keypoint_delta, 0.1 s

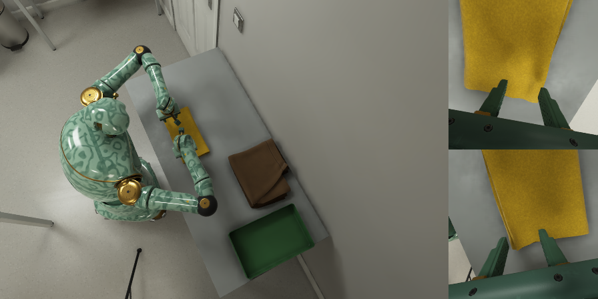R -112 1379 455, -3 99 12, 91 -3 42, 50. L -203 1380 649, -2 99 11, -91 3 -42, 51. Base. Camera 2224, 6 94 33, 100 -6 0

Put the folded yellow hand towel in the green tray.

R505503504494498500494501500 L509503496493498501493501501 B500500500
